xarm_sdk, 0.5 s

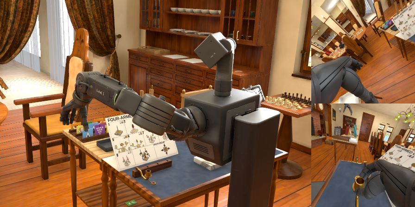R 428 -368 188, -35 35 -87, 51 85 14, 30, tips 12 18 105, 20 62 106, 6 60 106, -8 36 47, -18 35 43. L 342 454 475, 0 0 -100, -100 0 0, 81, tips 13 10 103, 18 -89 104, 3 -90 105, -11 -90 102, -24 -88 86. Base. Camera -689 1126 918, 67 -69 -28, -71 -70 3
right.set_servo_cartesian([427.6, -367.9, 188.4, 171.0, -28.8, 153.3])
right.set_gripper_position(317)
right.move_thumb(12.1, 18.1, 104.5)
right.move_index(19.6, 61.7, 105.8)
right.move_middle(5.7, 59.6, 105.6)
right.move_ring(-8.3, 36.2, 47.2)
right.move_little(-18.5, 34.8, 43.4)
left.set_servo_cartesian([341.5, 453.5, 475.4, 179.9, 0.0, -90.0])
left.set_gripper_position(850)
left.move_thumb(12.6, 10.4, 103.3)
left.move_index(17.7, -89.1, 104.2)
left.move_middle(3.4, -89.6, 105.2)
left.move_ring(-10.6, -90.1, 102.1)
left.move_little(-23.7, -87.9, 85.7)
base.move(0.0, 0.0, 0.0)

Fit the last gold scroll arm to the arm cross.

right.set_servo_cartesian([433.0, -330.6, 243.1, 172.8, -24.8, 164.4])
right.set_gripper_position(393)
right.move_thumb(12.1, 14.3, 104.5)
right.move_index(19.6, 63.7, 105.8)
right.move_middle(5.7, 64.6, 105.6)
right.move_ring(-8.2, 34.4, 54.1)
right.move_little(-17.5, 32.8, 48.4)
left.set_servo_cartesian([341.4, 453.6, 475.5, 179.8, -0.1, -90.0])
base.move(-0.1, 0.0, 0.0)
